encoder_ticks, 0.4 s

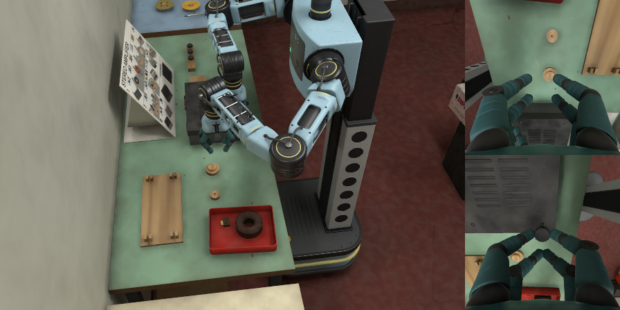R joints 81 10 -89 108 81 -92 -83, 333 50 953, 0 0 -100, -100 0 0, 20, tips 18 -19 131, 19 18 131, -19 7 131, -19 -5 132. L joints 70 58 -70 122 82 -98 -119, 403 206 974, 0 0 -100, 100 0 0, 31, tips 19 23 131, 19 -23 131, -19 -24 131, -19 23 131. Torso joints 721. Base. Camera 428 1248 2030, -5 -68 -73, -99 11 -4
2968,2162,1038,3273,2972,996,1108,20,18,-19,131,19,18,131,-19,7,131,-19,-5,132,2840,2710,1250,3432,2981,938,696,31,19,23,131,19,-23,131,-19,-24,131,-19,23,131,721,0,0,2048

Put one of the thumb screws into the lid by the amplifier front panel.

2956,2163,1024,3268,2957,1009,1104,5,18,-16,130,19,13,129,-19,-1,128,-19,2,128,2840,2710,1250,3431,2981,937,695,31,19,23,131,19,-24,131,-19,-23,131,-19,23,131,721,0,0,2048
